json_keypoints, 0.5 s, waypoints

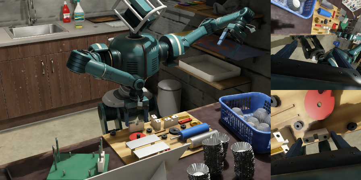R 297 -120 57, 0 0 -100, -4 -100 0, 89. L 264 420 346, 10 -61 -79, -2 -79 61, 110. Base. Camera 1522 -715 851, -82 39 -42, 43 90 0
{"right": {"points": [296.3, -120.3, 176.9, 299.0, -65.6, 57.0, 294.2, -174.7, 56.8]}, "left": {"points": [252.1, 493.0, 440.0, 262.5, 368.3, 385.4, 265.3, 471.2, 305.9]}, "base": [0.0, 0.0, 0.000]}

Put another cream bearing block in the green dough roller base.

{"right": {"points": [296.3, -120.3, 178.8, 298.5, -77.3, 58.9, 294.7, -163.0, 58.8]}, "base": [0.1, 0.1, -0.001]}
